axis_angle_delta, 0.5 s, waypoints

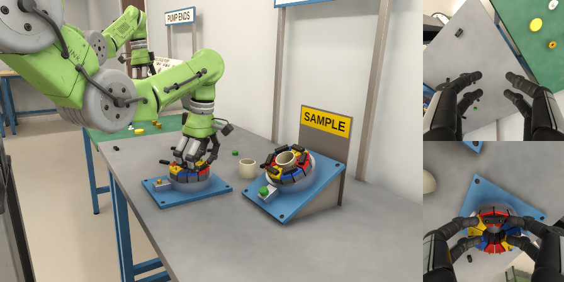R 353 -17 945, -5 10 -99, -87 -49 0, 43, tips 18 -29 131, 18 29 130, -18 29 130, -18 -28 130. L 386 460 1080, 11 -9 -99, 64 77 0, 40, tips 19 28 146, 18 -28 146, -18 -27 146, -18 28 147. Base. Camera 13 -710 1263, 46 83 -31, 87 -49 -1

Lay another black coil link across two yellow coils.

right position: 0.2 6.3 3.7; rotation: 0.02 0.00 -1.00 20.2; gripper: 4.5; thumb: 0.0 0.0 0.0; index: 0.0 0.1 0.0; middle: 0.0 0.2 0.1; ring: 0.0 -0.2 0.1
left position: 0.0 0.0 0.0; gripper: 4.1; thumb: 0.0 0.0 0.0; index: 0.0 0.0 0.0; middle: 0.0 0.1 -0.1; ring: 0.0 0.0 0.0
base: 0.0 0.0 0.0
